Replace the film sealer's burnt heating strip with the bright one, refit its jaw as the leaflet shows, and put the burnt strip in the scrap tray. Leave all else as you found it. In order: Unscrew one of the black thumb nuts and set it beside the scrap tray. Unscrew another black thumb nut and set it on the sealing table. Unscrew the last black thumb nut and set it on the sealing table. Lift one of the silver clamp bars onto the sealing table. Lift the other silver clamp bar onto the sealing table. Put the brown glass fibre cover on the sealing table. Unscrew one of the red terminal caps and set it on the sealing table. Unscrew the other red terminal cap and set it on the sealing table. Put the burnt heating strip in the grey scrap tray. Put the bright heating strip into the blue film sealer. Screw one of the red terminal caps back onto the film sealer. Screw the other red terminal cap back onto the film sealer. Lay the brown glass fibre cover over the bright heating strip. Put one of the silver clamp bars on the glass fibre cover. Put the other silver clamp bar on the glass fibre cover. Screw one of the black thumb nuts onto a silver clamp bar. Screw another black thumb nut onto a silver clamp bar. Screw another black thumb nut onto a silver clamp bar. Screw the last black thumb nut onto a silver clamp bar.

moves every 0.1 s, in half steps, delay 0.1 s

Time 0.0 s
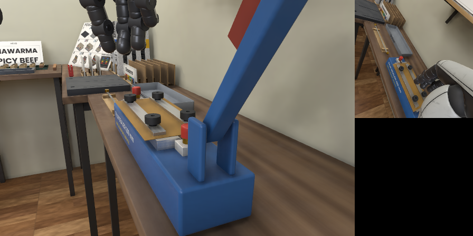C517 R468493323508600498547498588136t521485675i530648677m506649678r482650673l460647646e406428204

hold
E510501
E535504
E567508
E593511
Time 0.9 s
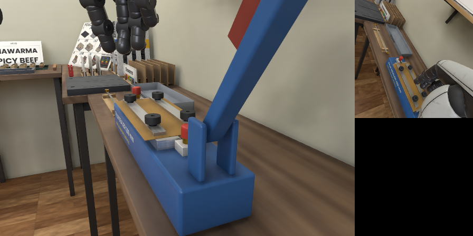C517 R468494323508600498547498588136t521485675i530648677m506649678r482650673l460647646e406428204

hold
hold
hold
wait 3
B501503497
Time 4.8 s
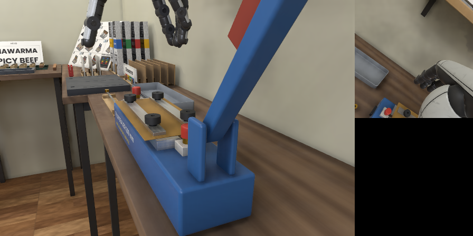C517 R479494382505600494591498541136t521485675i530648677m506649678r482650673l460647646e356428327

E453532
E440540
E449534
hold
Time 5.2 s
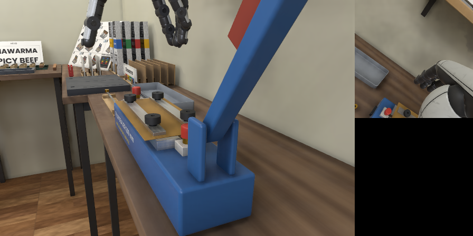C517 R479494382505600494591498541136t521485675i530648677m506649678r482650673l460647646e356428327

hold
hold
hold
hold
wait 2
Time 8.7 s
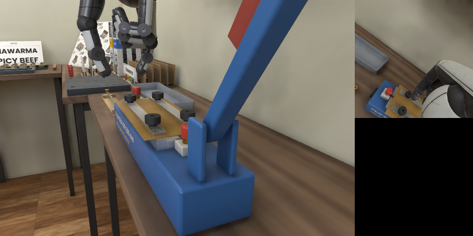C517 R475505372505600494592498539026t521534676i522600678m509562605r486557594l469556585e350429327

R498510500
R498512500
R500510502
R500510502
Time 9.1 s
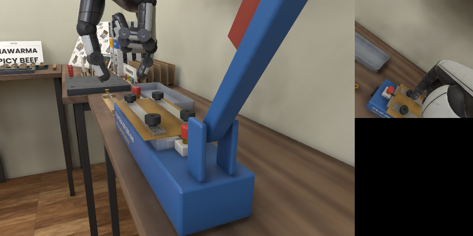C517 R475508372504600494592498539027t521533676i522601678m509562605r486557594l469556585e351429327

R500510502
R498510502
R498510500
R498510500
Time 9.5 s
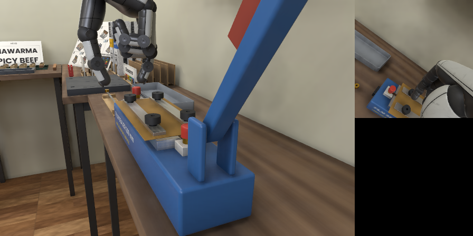C517 R475510372504600494592498539027t521533676i522601678m509562605r486557594l469556585e351429327

R500510500
R500510500
R500510500
R500510500
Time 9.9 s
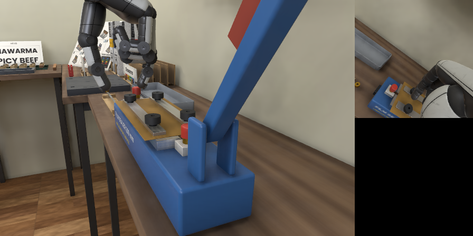C517 R475512372504600494592498539027t521533676i522601678m509562605r486557594l469556585e352428327

R500508500
R500504500
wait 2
R500500500
R502502500
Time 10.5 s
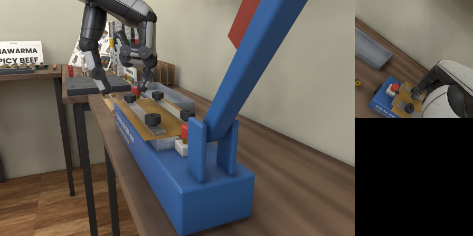C517 R475514372505600494592498539027t521533676i522601678m509562605r486557594l469556585e352428327

hold
R500502498
R500502498
R500504500
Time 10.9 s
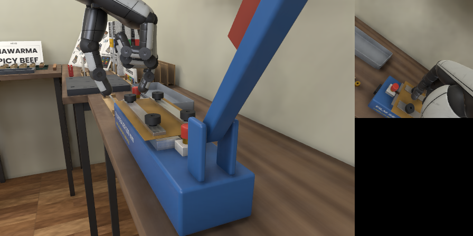C517 R475514372504600494592498539027t521533676i522601678m509562605r486557594l469556585e353428327

R500504500
hold
R498502498
R500502498
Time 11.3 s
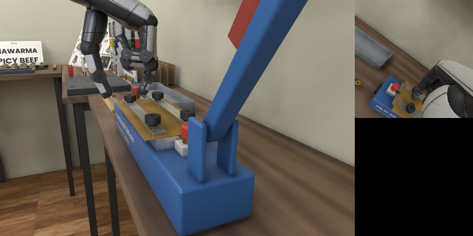C517 R475515373504600494592498539027t521533676i522601678m509562605r486557594l469556585e353428327

R500504498
R500504500
R498504500
R500502500
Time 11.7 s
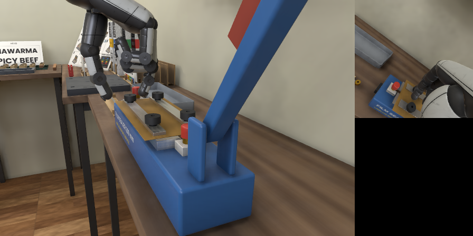C517 R475516372505600494592498539027t521533676i522601678m509562605r486557594l469556585e353428327

R500502500
R500502500
hold
R500502500
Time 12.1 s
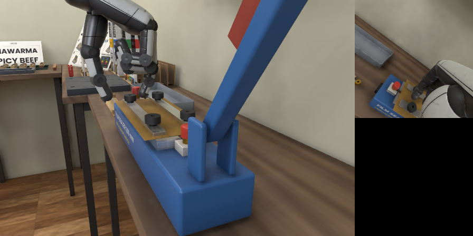C517 R475517373504600494592498539027t521533676i522601678m509562605r486557594l469556585e354428327

hold
R500504500
hold
R500502498
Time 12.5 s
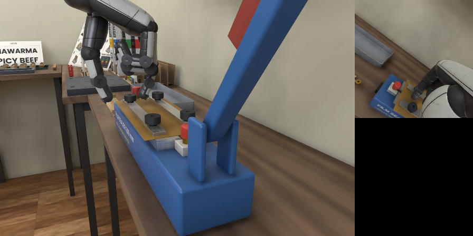C517 R475517373504600494592498539027t521533676i522601678m509562605r486557594l469556585e354428328

R500502498
hold
R498502498
R498502500
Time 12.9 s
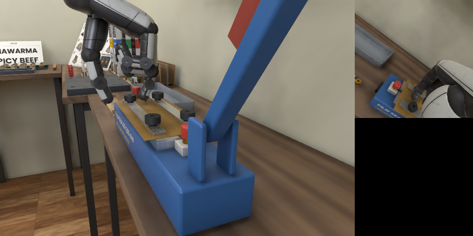C517 R475518373504600494592498539027t521533676i522601678m509562605r486557594l469556585e354428328

R500502500
R500502498
R500502498
hold
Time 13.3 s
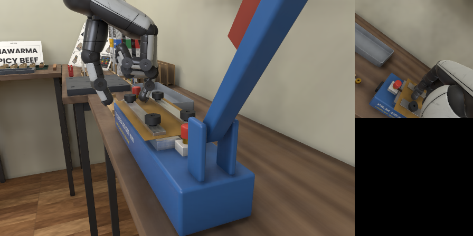C517 R475518372505600494592498539027t521533676i522601678m509562605r486557594l469556585e354428328

hold
R500500498t500505500i499496500
R502500498
R504498499i500495500
R506496499t500503500i500494500
R505496497t500503500
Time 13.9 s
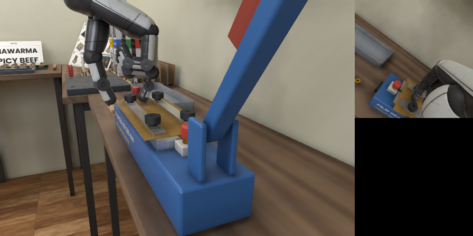C517 R476518372505600494592498539021t521537676i521597678m509562605r486557594l469556585e355428328

R505498497t500499500i500499500
Rt501509498i502490497m500500498r500500498l501500498
Rt500501500i500498500m500500501r499500500l501500500
Rt500504499i500495499m500501500r500500499l501500499
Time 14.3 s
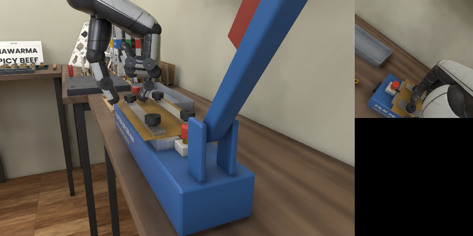C517 R477518372504600494592498539015t522540676i522591677m509562604r486557594l470556585e355428328

Rt501512497i502486496m500500497r500501497l500500497
Rt499498501i499502501m500500501r500500501l500500501
Rt499494502i498505501r500500502l500500502
Rt499495502i499503501
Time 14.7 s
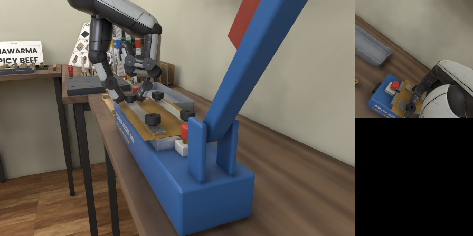C517 R477518372505600494592498539007t522547675i522588677m509562603r486557592l470556583e356428328

Rt500504500i500495499m500500499r500500499l501500499
Rt501509498i501490498m500499495r500500496l501500496
Rt500505500i500496500m499500500r500499500l501500500
Rt500502501i500502501m500501502r500500502l500500502
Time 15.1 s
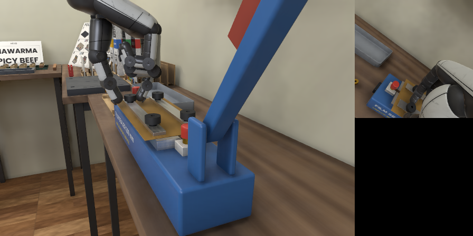C517 R477518372505600494592498539007t522546676i522589678m509561603r486557592l470556583e355428328

Rt500499500i500498499m500501502r500500502l500500502
Rt500503498i501494498m500500497r500501497l500500498
Rt500507497i501490497m500500495r500500496l501500496
Rr500500496l501501496
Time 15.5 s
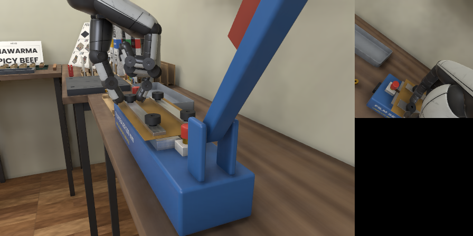C517 R477518372505600494592498539006t522548676i522588678m509562603r486557592l470556583e355428328

Rm500500495r500500496l501501496
Rm500500496r500500496l501501497
Rm500500496r500501496l500501497
Rm500500496r500501496l500501497
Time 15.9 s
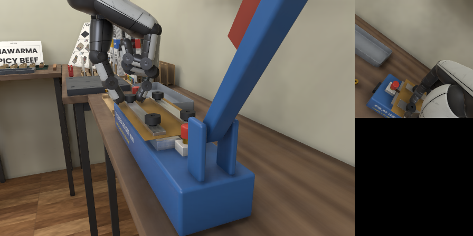C517 R477518372505600494592498539006t522548675i522588678m509562597r486557586l470557578e355428328

Rm500500496r500501496l500501497
R500498500m500500496r499501496l500501497
Rm500501496l500501497
Rr499502498l500501498
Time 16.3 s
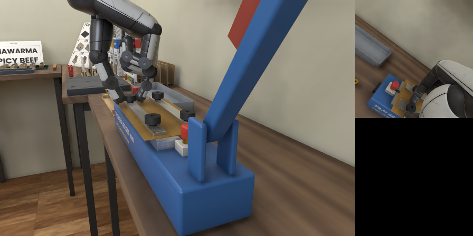C517 R477518372505600494592498539006t522548675i522588678m509562592r486558581l469559574e356428328

hold
hold
Rm500501499r500502499
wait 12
Rt500503499i500496499
Rt500501500i500499500
Rt500499500i500501500
Rt500498500i500502500
Rt500498500i500502500
Rt500497500i500503500
Rt500492500i500507500m500497504r500497504l501498503
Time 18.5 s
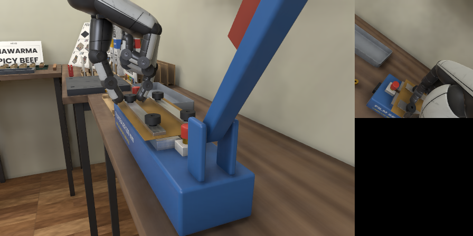C517 R477518372505600494592498539010t521545676i522590678m510564589r486561580l469559572e356428328

Rt500492501m500499505r500496505l501497505
Rt500493501m499499511r500498509l501497508
Ri499502500m499499510r500500506
Rm500500508r500500503l500499505
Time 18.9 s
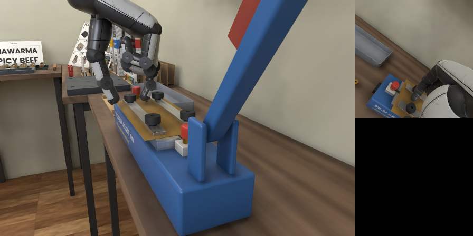C517 R477518372505600494592498539021t521537676i522597678m509562596r486558586l469556578e356428328

Rm500500503r500500503
Rm500500503r500500503l501500503
Rr500500503
Rr500500502
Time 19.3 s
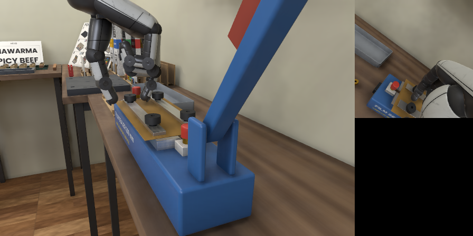C517 R477518372505600494592498539023t521535677i521597678m509561603r486558591l470555583e356428328

Rm500501501r500499502
hold
Ri500501501
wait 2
Re498510500
Re494518499
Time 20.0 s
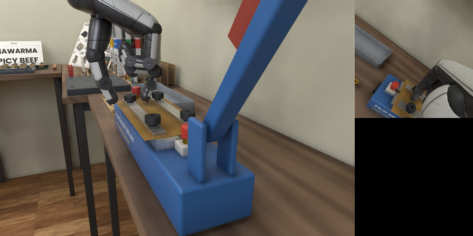C517 R477518372505600494592498539023t521535677i522598679m509562605r486557594l470555584e356428328

Ri499501499e492524499
Re492526499
R500498498e492532499
Re490536498
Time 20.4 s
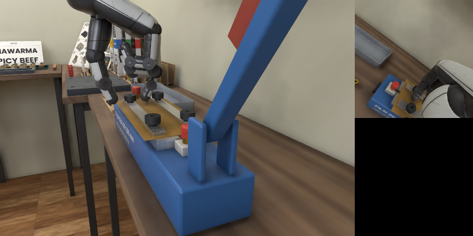C517 R477518372505600494592498539023t521535677i521597678m509562605r486557594l470555584e354432328

Re492540499
R500498500i500502501e492542499
Re494544499
Re494544499
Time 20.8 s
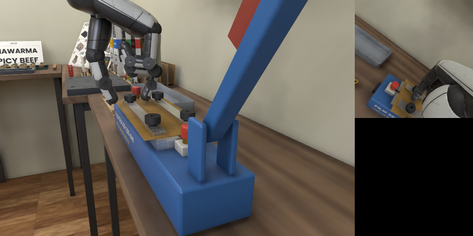C517 R477518372505600494592498539023t521535677i521598678m509562605r486557594l470555584e352441327

Re496544499
Re496544499
Re498542500
R500500500e500538500
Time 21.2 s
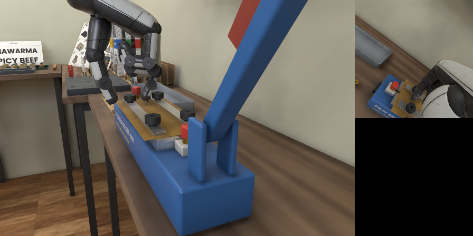C517 R477518372505600494592498539023t521535677i521598678m509562605r486557594l470555584e351451327

Ri499501500e500534500
Re502528500
Re502524500
R500502498i500500499e502520500
